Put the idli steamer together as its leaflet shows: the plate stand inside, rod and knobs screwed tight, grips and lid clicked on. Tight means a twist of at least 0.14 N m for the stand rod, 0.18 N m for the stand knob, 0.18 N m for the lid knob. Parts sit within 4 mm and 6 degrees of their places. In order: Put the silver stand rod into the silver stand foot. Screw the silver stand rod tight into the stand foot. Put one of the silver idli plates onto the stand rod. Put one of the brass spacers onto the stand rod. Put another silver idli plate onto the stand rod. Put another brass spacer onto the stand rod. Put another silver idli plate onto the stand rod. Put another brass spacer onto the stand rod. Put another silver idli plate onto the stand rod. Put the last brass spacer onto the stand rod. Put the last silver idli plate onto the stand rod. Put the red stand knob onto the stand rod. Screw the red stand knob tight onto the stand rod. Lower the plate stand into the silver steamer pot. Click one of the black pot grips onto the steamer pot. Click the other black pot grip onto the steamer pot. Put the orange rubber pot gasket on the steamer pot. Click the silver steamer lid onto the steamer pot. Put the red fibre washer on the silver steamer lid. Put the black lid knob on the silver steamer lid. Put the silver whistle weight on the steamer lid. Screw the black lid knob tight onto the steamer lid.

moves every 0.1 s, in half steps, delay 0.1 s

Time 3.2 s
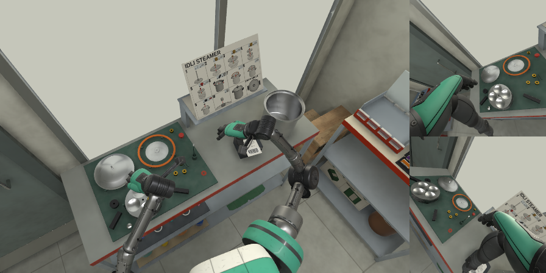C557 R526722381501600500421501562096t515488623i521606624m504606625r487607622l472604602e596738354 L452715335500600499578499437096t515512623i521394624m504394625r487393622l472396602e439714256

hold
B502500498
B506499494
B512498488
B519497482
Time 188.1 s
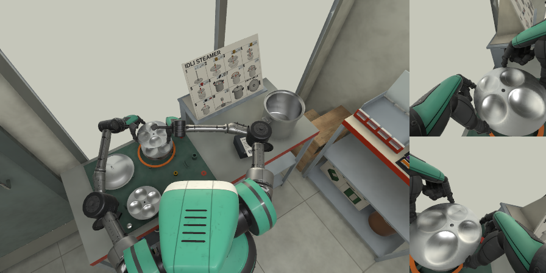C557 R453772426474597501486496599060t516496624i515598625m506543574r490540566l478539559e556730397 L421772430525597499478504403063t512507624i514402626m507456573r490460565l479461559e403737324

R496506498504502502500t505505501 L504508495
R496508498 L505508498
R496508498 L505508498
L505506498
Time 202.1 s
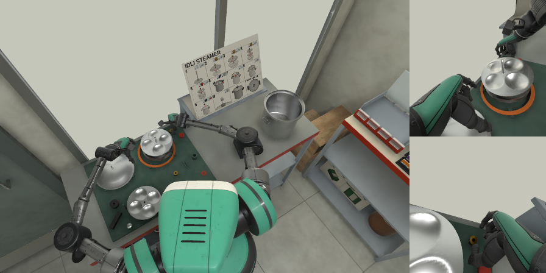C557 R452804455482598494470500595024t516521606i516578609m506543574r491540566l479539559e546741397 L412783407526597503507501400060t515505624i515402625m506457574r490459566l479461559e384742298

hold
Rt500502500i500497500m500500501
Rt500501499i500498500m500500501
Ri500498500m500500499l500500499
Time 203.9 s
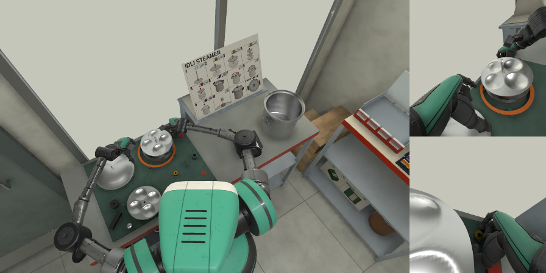C557 R452813454481598494471500596020t517522606i517571607m506544573r490540565l479539559e544745397 L413783407526597502507501400060t515505624i515402625m506457574r490459566l479461559e384742299

Rt501504501r500500501
Rt501504500i501495500
Ri500495500
Rt500503500i500495500
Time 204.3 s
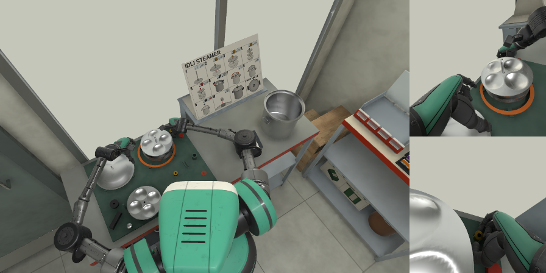C557 R452813455481598494471500596012t518526606i518564608m506543574r490540566l478539559e544745397 L413783407526597502507500400060t515505624i515402625m506457574r490459566l479461559e384742299

Rt500503501i500495500
Rt500504501i501495500
R502502501t499500500i500499499
R502500501t500502499i500498498m500500499r500500499l501501499
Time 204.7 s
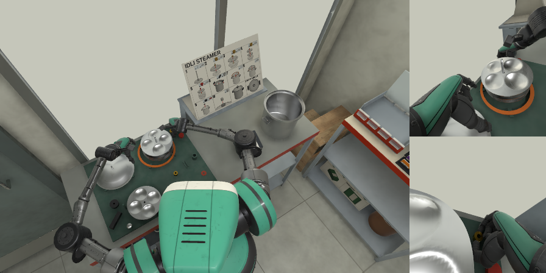C557 R452813455481598494471500596009t518528607i518561608m506544574r490540566l478539559e544745397 L413783407526597502507501400060t515505624i515402625m506457574r490459566l479461559e384742299

R501496503t500504498i501495497m500500497r500500497l501501497
R500486500t500505498
R500472500t500503499i501496498m500500497r500500497l501500497
R501450498t499500499i500497498m500500497r500500497e506474505
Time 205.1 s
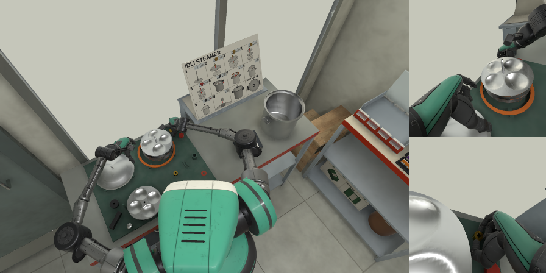C557 R452810455481598495471500596007t518530606i518562608m506544571r490540563l479539556e545744397 L413783407526597502507500400060t515505624i515402625m506457574r490459566l479461559e384742299

R501426498t499499499m500500497l500500498e510464507
R499400497m500500497r500501498l500501498e510458507
R499386497m500500497e509456504
R498378495t500502500r500501498e505452502
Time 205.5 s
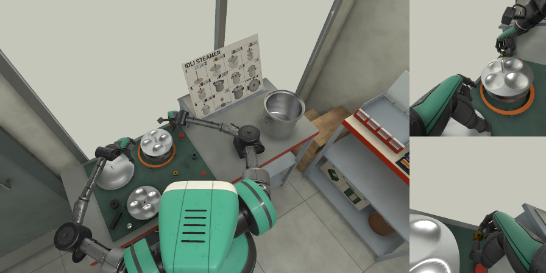C557 R452794455481598495471499596009t518529606i518561607m506544568r490541560l479540554e547738398 L413783407526597502507500400060t515505624i515402625m506457574r490459566l479461559e384742299

R494384484498500499500i501496499m500501498l500501499e502454501
R482396459t500503499m500501498r500501498l500501498e496460500
R467418432t500503498i501495498m500501498r500501498e489466499
R455450411t500503498i501494497m500500498r500501498e483474499
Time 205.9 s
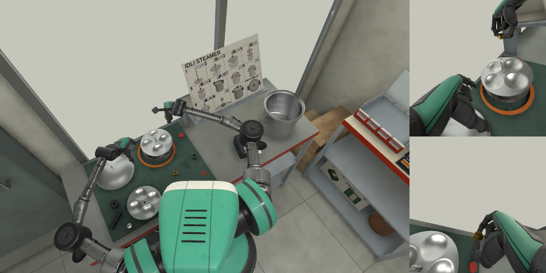C557 R450771449481598495471500596008t518530606i518561608m506545565r490542558l478541552e548729398 L413783407526597502507500400060t515505624i515402625m506457574r490459566l479461559e384742299

R450480398m500500498e474484499
R449498400r499501498l500500499
R458510415
R474524446
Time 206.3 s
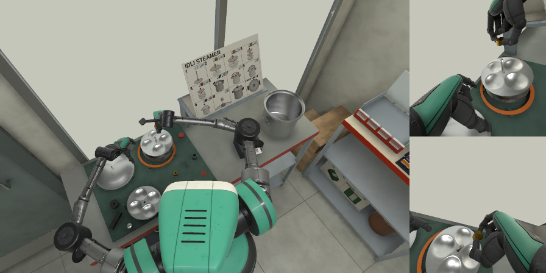C557 R439767429481598495471499596008t518530606i518561608m506545563r490543556l478541551e543725398 L413783407526597502507500400060t515505624i515402625m506457574r490459566l479461559e384742299

R488528477
R498518495t499502498i501495497
Rt499499499i501496498
Ri500497498m500500502r500500502l501500501
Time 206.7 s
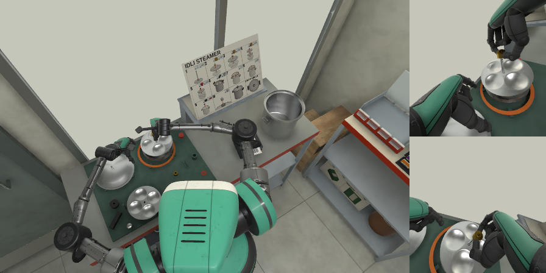C557 R437771424481598495471500596008t518530606i518562608m506545563r489543556l478541551e540727398 L413783407526597502507500400060t515505624i515402625m506457574r490459566l479461559e384742299

Rm500500503l501499502
R500500500i500498499r500499502
Rr500499502l500500502
hold
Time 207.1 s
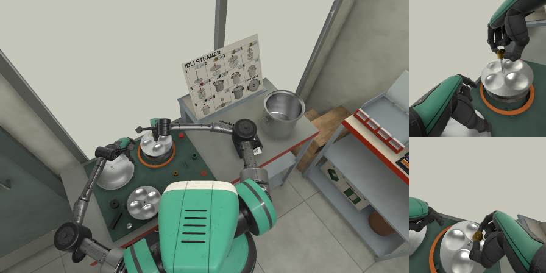C557 R437771424481598495471500596009t518529606i518561607m506545566r490542558l479541553e540727398 L413783407526597502507500400060t515505624i515402625m506457574r490459566l479461559e384742299

Rt500502499i501497499m500499501
hold
R500504500504500502500
R499508502506500501500
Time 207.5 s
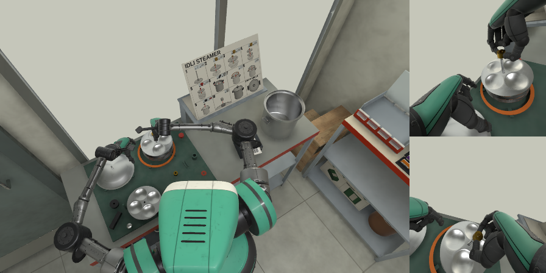C557 R437771424481598495471499596008t518529606i518561608m506544566r490542559l478541554e540727398 L413783407526597502507500400060t515505624i515402625m506457574r490459566l479461559e384742299

R500510504506500501500
R501510503506500501500
R502510501
R500510500
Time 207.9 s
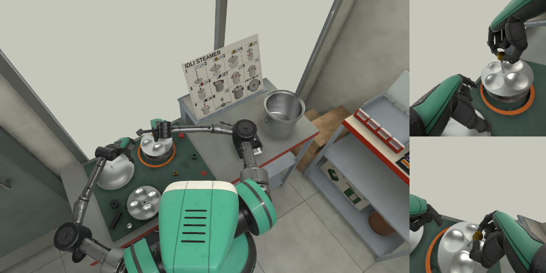C557 R437774424480598499471495596008t518529606i519561608m506544567r490542559l478541554e541728398 L413783407526597502507500400060t515505624i515402625m506457574r490459566l479461559e384742299

R500510500
R500510500
hold
hold
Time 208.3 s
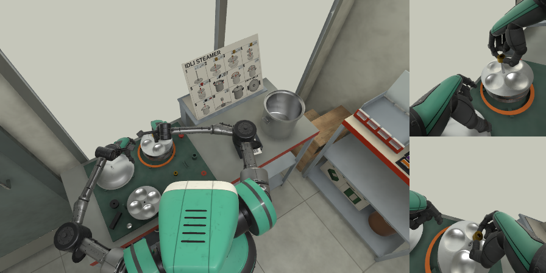C557 R437776424480598499471495596008t518529606i519561608m506544567r490542559l478541554e541729398 L413783407526597502507500400060t515505624i515402625m506457574r490459566l479461559e384742299

hold
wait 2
R501516498
R501536498e500508500
R500552500
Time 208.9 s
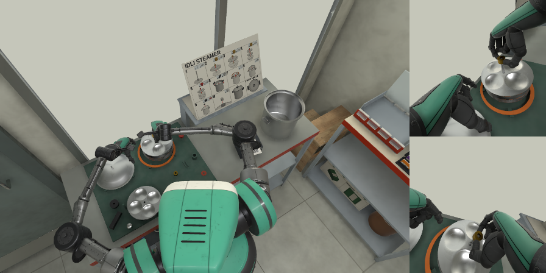C557 R437778424480598499471495596008t518529606i519561608m506544567r490542559l478541554e541730398 L413783407526597502507500400060t515505624i515402625m506457574r490459566l479461559e384742299

R500554500
R501548498
R498532499
R500514500
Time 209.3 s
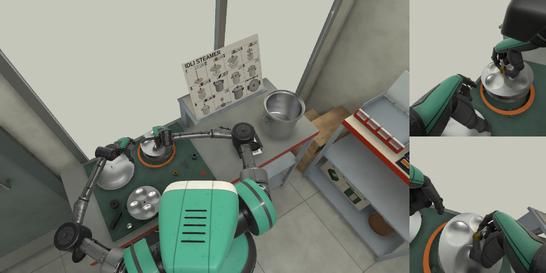C557 R437789424480598499471495596008t518529606i519561608m506544567r490542559l478541554e540734398 L413783407526597502507500400060t515505624i515402625m506457574r490459566l479461559e384742299

R501504498
hold
hold
R500500500500498500500t500501500i500497499 L497502472500502500500
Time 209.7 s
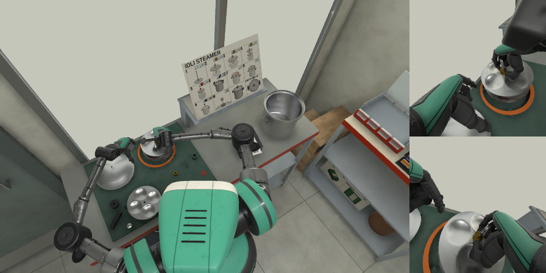C557 R437790424480598499471495596008t518530606i519561608m506544567r490542559l478541554e540735398 L413783407526597502507500400060t515505624i515402625m506457574r490459566l479461559e384741299

R500496500t500501500i500499500 L493506442
R506472501t500499500i500501500 L488510411500504500500e470496416
R518450499500502500500i500501500e519474502 L486510390500506500500e471492395
R543452487t499497499i500502499 L486512377500506500500e478490380
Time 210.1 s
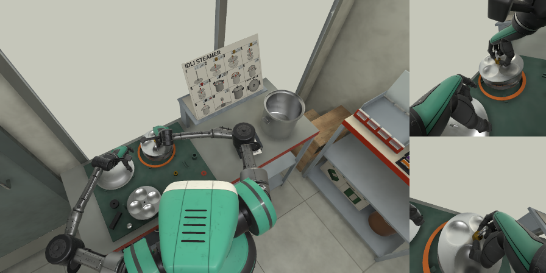C557 R438785425480598499471495596009t518529606i518563608m506544567r490542559l478541554e542732398 L410785390526597502504501400060t515505624i515402625m506457574r490459566l479461559e379741282

R560468464t499497500i500503500 L487510373501506498500
R554486430499498502500t499492501i499509500m500500503r500500502l500500502 L489514374498506499500
R535496399497496501500t498489503i498514500m500500505r500500503 L488516378498508499500
R524502386t497485510i497516506m500500506r500501503l501498503e513498500 L486532390
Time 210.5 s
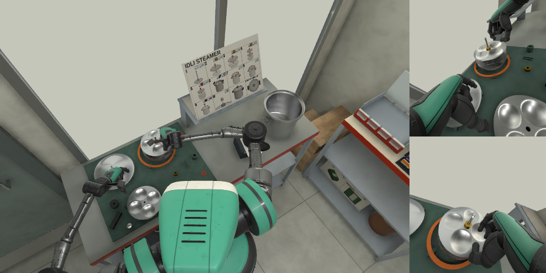C557 R448780414479598499471494595019t517523606i518569608m506544568r490541560l478541555e551731398 L408787367526597502501502400060t515505624i515402625m506457574r490459566l479461559e377739262

R520502384497498501500t498485515i498517515r500500502l501498503e504494500 L488548411499506497500
R518502383497496501500t500483514i499517515m500500503r500500502l501499503e491498500 L494552447
R516502382496496500500t501485508i500512509e479500502 L498544481
R505504383496496500500t502491503i500508503r500500502e459502503 L501528498
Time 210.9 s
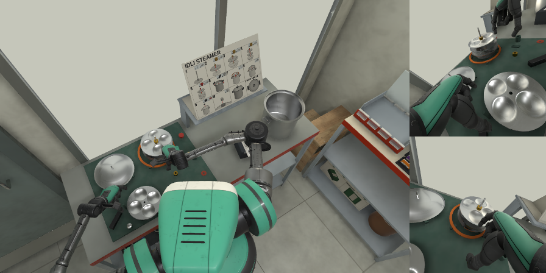C557 R453780386477597497468495595054t515499624i515594625m506543574r490542564l479539559e552730398 L406798351527596501498502400060t515505624i515402625m506457574r490459566l479461559e381737244

R491504384496496500500t500496501r500499501l500500501e437504502
R480514385495494502500t499499500r500499501e421512499
R475530396497494503500r500499501e417520495
R481560430497496501500e434534490
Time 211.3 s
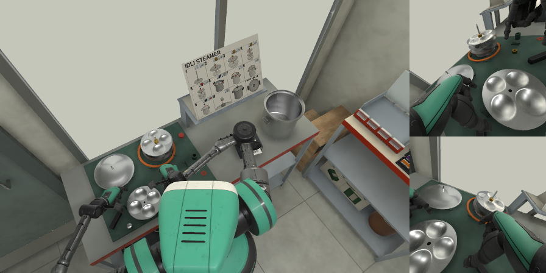C557 R450784363476597494465497594060t515496625i515598626m506543574r490541565l478539560e536733398 L406799351527596501498501400060t515505624i515402625m506457574r490459566l479461559e381737245

R488578464e464540492
R497572488e486534496 L502500501
R502548496
R501522498
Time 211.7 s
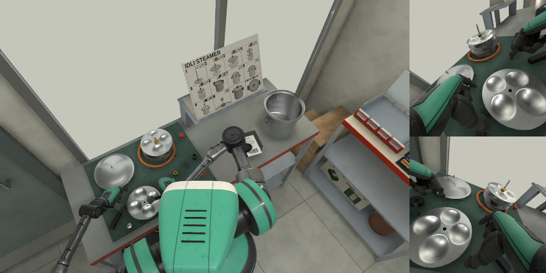C557 R448797358475597493464498593060t515496624i515598626m506543574r490540566l478539560e531739396 L406799352527596501498501400060t515505624i515402625m506457574r490459566l479461559e381737245

hold
R500500500
hold
hold
R497520501 L504518500
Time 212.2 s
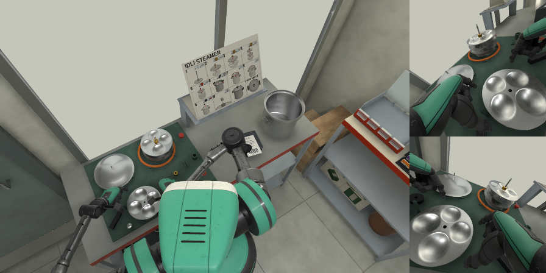C557 R448798358475597493464498593060t515496624i515598626m506543574r490540566l478539560e531740396 L406799352527596501498501400060t515505624i515402625m506457574r490459566l479461559e381737245

R494536499 L509536500499500502500
R491534496 L511534501
R488518497499500502500 L511518501
R485508495 L518508499
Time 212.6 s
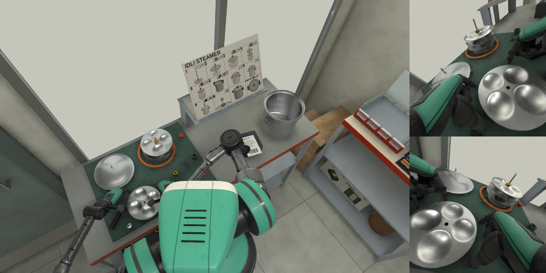C557 R446805357475597492464498593060t515496624i515598626m506543574r490540566l478539560e529744395 L408805352526597500498501400060t515505624i515402625m506457574r490459566l479461559e380739246

R482502492 L522502499
R485498493 L516500499
R493498497 L509498500
R496496500 L506496501t501500500
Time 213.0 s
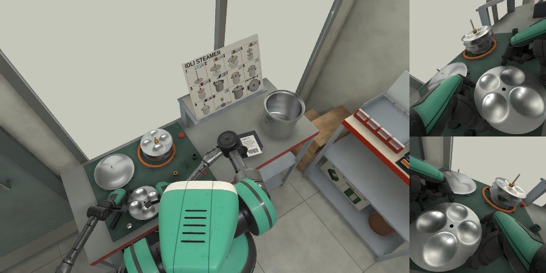C557 R444805356475596492464498593062t513494624i515598626m506543574r490540566l478539560e527745394 L411805351526597500498501400061t513505624i515401625m506457574r490459566l479461559e380739247

R496492500t503501501 L506492501t502500500
R494488499t504502501e494488499 L505488498
R495480498t505503501 L505482498t504498500
R496466498t506504501 L504468500t504498501
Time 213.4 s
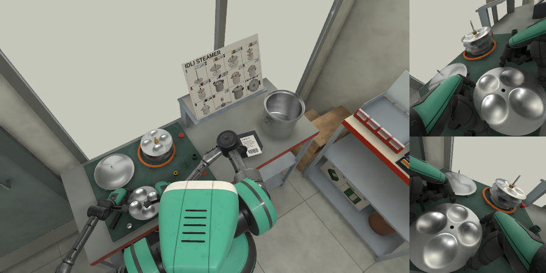C557 R443803356475597492464498593063t511493624i515598625m506543574r490540566l478539560e526743394 L412803351526597500498501400062t512506624i514401625m506457574r490459566l479461559e381738246

R499452502t507505501i501500500 L505452502t505497501i501502501
R498430508500500500500 L506430505500498500500t506497501
R498412514500498500500t508505502i501499500e514456508 L506414511500496500500t507496501
R499404530500494500500e528448511 L507406523501494498500i502502500
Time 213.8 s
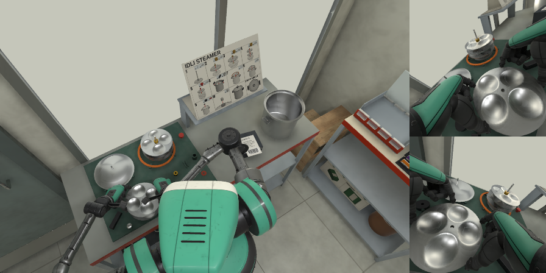C557 R443792357475597492463498593063t512494624i515599625m506543574r490540566l478539560e527740395 L412792352525597501499501400063t512506624i514400625m506457574r490459566l479461559e381737245

R501404547500492500500t509505501e547450513 L510404535501490498500t508496501i502501500
R502414569499486502500t509506501e568460511 L514416555500486500500i502503500
R502428591499482502500t510506501e580470508 L518430572500482500500t509495502e485496581
R504450607500480500500i501498500e584484503 L521450584499478497500i502504501
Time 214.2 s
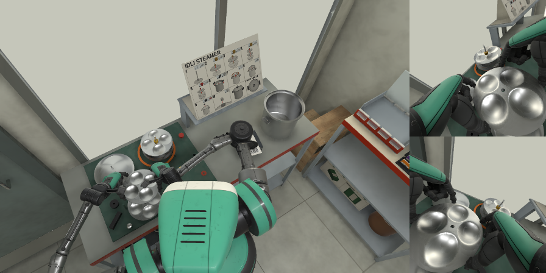C557 R444774369477597490456498590062t513494624i515599625m506543574r490540566l478539560e537729398 L413774361525597503507502400063t512506624i515400625m506457574r490459566l479461559e379735252

R503464614502478501500 L523464590501476498500i502505502
R501480617501478503500t511507502 L524482592500476500500t510494502i502504502
R501490617499478502500i501497501 L523492594502476501500
R502494620499478502500 L524496597503476499500t510494501i501505501
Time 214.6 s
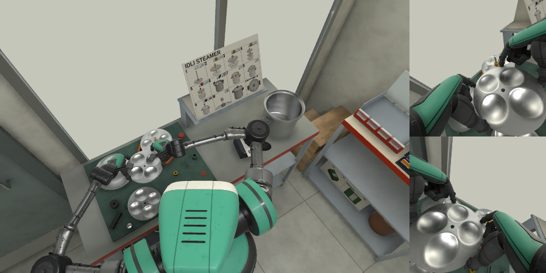C557 R445768393480597487441499581063t513493624i515599625m506543574r490540566l478539560e553728397 L416768380525597506523500403063t513507624i515400625m506457574r490459566l479461559e377735272

R501496619501478503500t512508502e519504498 L526496598503474499500t504497501i500504501
R501498619501476503500i501497501e504504500 L528496597502474501500t502498501i500502501m500500499r500500499l500500499
R500496616501478503500t512509501e490506502 L527496596502476501500t502498501
R500498606501480503500t511509501 L525496589503478499500
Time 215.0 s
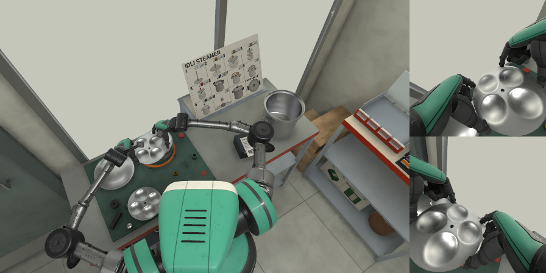C557 R446768418483597483428499569062t515494624i515598625m506543574r490540566l478539560e558730397 L420768400523597511540501408064t511507624i513399625m506457573r490459565l479461559e381736293

R498496591501482503500i500498501 L524498577503480499500
R496496566502488501500 L520496557502484501500
R496498542502492501500 L516496538502490501500e525488538
R496498518 L511496518
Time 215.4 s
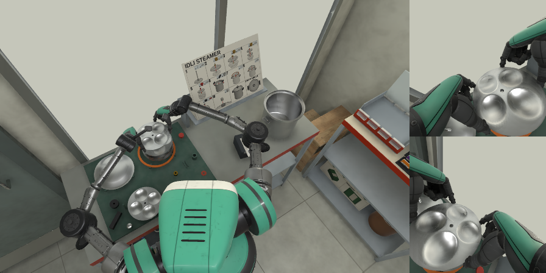C557 R446768436485597481420500559060t516496624i515597626m506543574r490540566l478539560e552732398 L423768415521597514551501414064t510508624i513399625m506457573r490459565l478461558e389735309

Rt508507501i500499500
L506498501
Rt507507502
Ri500501500
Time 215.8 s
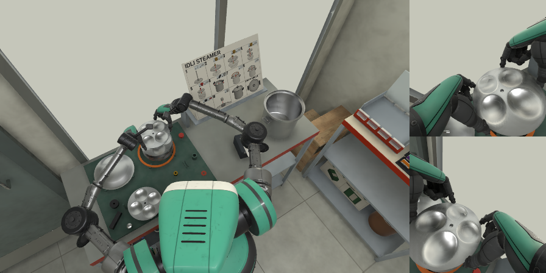C557 R447768438485597481419499558060t517496624i515597626m506543574r490540566l478539560e551732398 L424768416521597514552501415064t510508624i513399625m506457573r490459565l478461558e390734311

hold
R495496496
hold
Rt502502500i500499500m500500499
R497500497t500501500r500500499l500500499 L508502502
R498502499t500501500 L509504504
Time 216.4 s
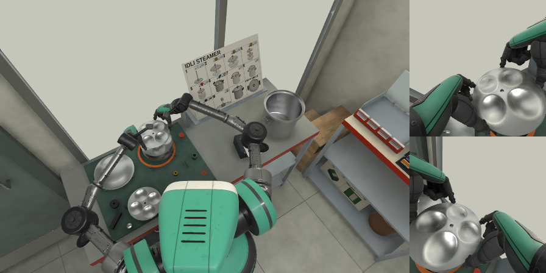C557 R446768438485597481419499558061t514495624i515598626m506544574r490540566l478539560e551732398 L424768416521597515552502415064t511508624i513399625m506457573r490459565l478461558e390734311

R498504499t503502501m500500499 L507504503500500500500
R499504497r500500499l501500499 L504504502
R497504497 L504504500
R497506497 L503506499
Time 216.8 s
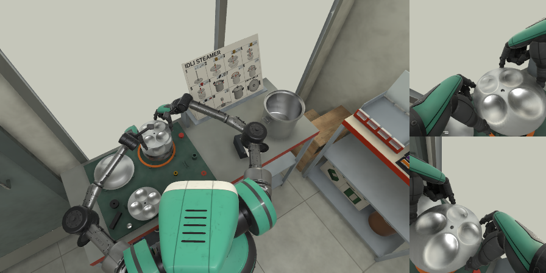C557 R447769438485597481419499559063t512493624i515598626m506544573r490540565l478539559e551732398 L424769417521597515553502415064t511508624i514400625m506457573r490459565l478461558e391734311

R497506497 L504506500
R497506497 L504506500
hold
hold
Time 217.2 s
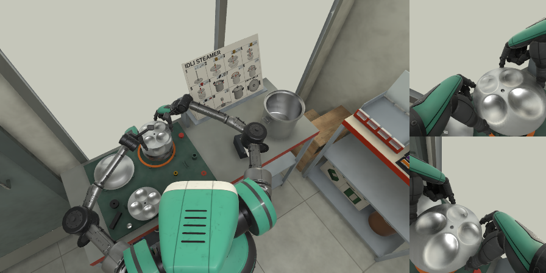C557 R447771438485597481419499559063t512493624i515598625m506544573r490540564l479539558e551733398 L424770416521597515553502415064t512508624i514400625m506457573r490459565l478461558e391735311

hold
R495506496 L502508501
R494512495 L500512500
R494514495 L500514500
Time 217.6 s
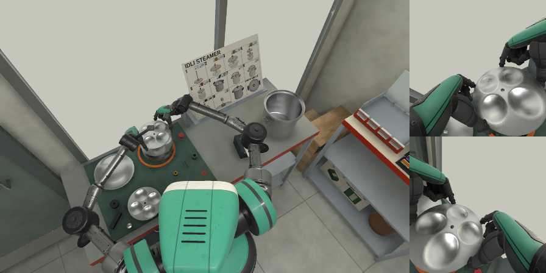C557 R446772438485597481419499559063t512493624i515598625m506544573r490540564l479539558e551733398 L424772416521597515553502415064t512508624i514400625m506457573r490459565l478461558e391736311

R496512498 L502512501
R496508498 L503508499
R499506497 L504506500
hold
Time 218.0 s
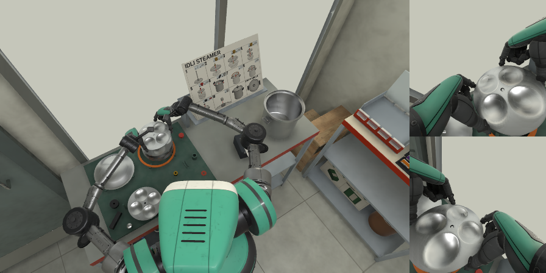C557 R446774438485597481419499559063t512493624i515598625m506544573r490540564l479539558e551734398 L424774416521597515553502415064t512508624i514400625m506457573r490459565l478461558e390737310

hold
R497500497
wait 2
R497520497 L503518499
R497540497 L503538499
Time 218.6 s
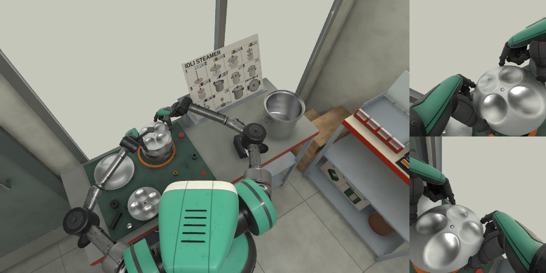C557 R446775438485597481419499559063t512493624i515598625m506544573r490540564l479539558e551735398 L424776416521597515553502415064t512508624i514400625m506457573r490459565l478461558e390738310

R497546497 L504546500
R498538499 L502538501
R500524500t504503501 L501524498
R503510503 L497510497
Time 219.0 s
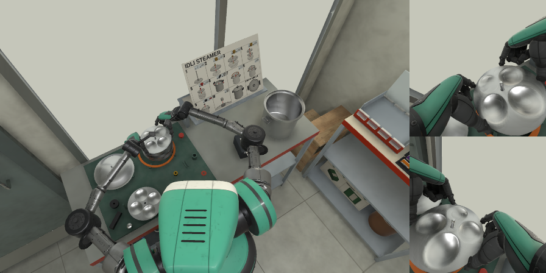C557 R446783438485597481419499559063t513493624i515598625m506544573r490540564l479539558e551738397 L424784416521597515553502415064t513508624i514400625m506457573r490459565l478461558e391741310

R506504507t502503501 L494504493m500500499r500500499
R507502510 L491502491i501502500
R511500514e504492502 L484500491
R514496517 L481496489e489492486
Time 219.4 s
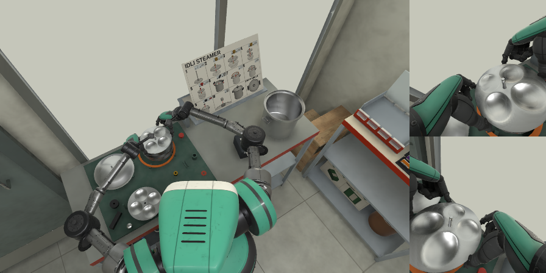C557 R447784440485597481419499559060t515496625i515598626m506544573r490540564l479539558e551738397 L422784415521597515552502415059t515505625i515405627m506457572r490459564l478461558e389742308

R513488515 L482488487i500498499
R508480510i500501500m500500502r500500502l500500502 L487480490
R506486507t500499500i500499500m500500501r500500501l500500501 L494486495
Ri500499500
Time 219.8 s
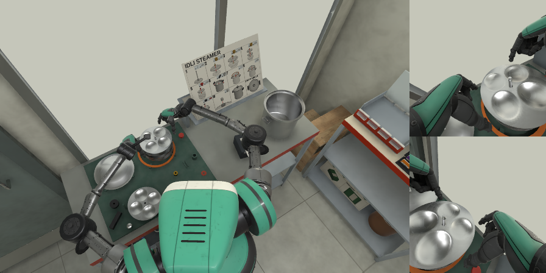C557 R449782442485597481419499559060t515496625i515598626m506543574r490540565l479539559e552737398 L419782413521597515552502415058t515505625i515407627m506457572r490459564l478461558e388740306

R500500500m500500499r500500499l500500499
hold
Rm500500499
Rm500500499
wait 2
R506500492500506500500 L504498506500506500500
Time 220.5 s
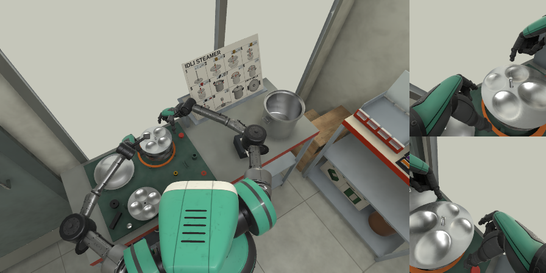C557 R449781443485597481419499559060t515495625i515597626m506544572r490540565l478539558e552737398 L419782413521597515552501415058t515505625i515407627m506457572r490459564l478461558e388740305

R508500482500512500500 L507498514501512498500
R504504482500510500500 L509502513
R496508485 L512508508500504500500
R489506486 L516508507
